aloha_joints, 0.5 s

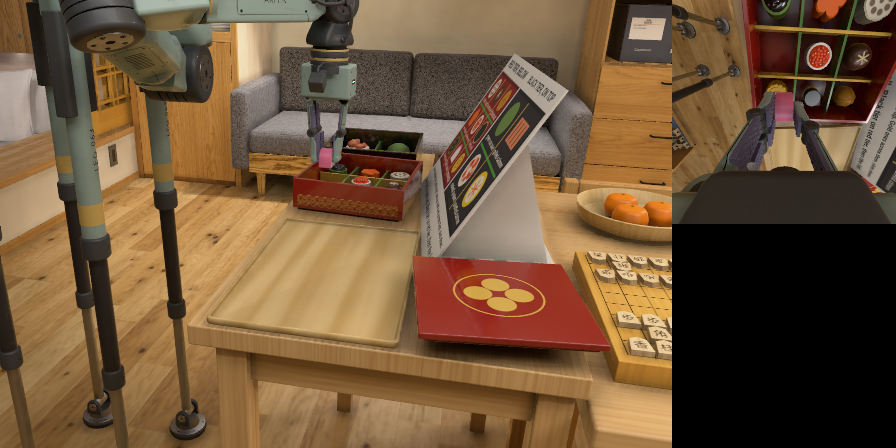R joints 85 108 -71 136 116 -90 -34, 529 -64 864, 0 -1 -100, 100 -5 0, 22. Torso joints 556. Base. Camera 751 -1067 1133, -18 91 -37, 98 21 2
[1.477, 1.892, -1.246, 2.365, 2.020, -1.568, -0.587, 0.18, 0.556, 0.000, 0.000, 0.000]

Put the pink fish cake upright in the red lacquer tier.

[1.315, 1.856, -1.298, 2.445, 1.956, -1.522, -0.328, 0.18, 0.558, 0.000, 0.000, 0.000]
